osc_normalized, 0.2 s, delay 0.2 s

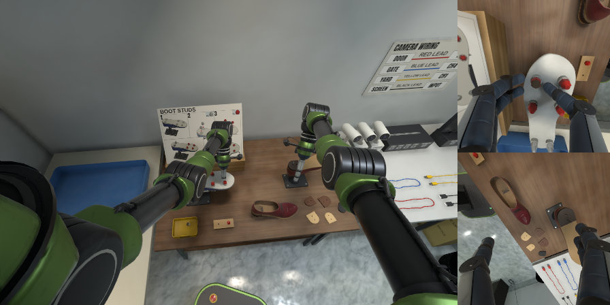R 674 -116 1089, 0 0 -100, 100 0 0, 126, tips 0 -75 146, 12 74 147, -12 74 147. L 624 199 971, 7 2 -100, -95 -31 -7, 29, tips 0 24 145, 12 -22 146, -12 -23 146. Base. Camera 109 22 1841, 58 17 -80, 28 -96 0

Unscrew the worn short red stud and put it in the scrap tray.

[0.000, 0.000, 0.000, 0.000, 0.000, 0.000, -1.00, 0.000, 0.000, 0.000, 0.000, 0.000, 0.000, 0.000, 0.000, 0.000, 0.000, -0.009, -0.001, 0.009, -0.002, -0.673, 0.54, 0.000, 0.000, 0.000, 0.000, 0.000, 0.000, 0.000, 0.000, 0.000, 0.000, 0.000, 0.000]
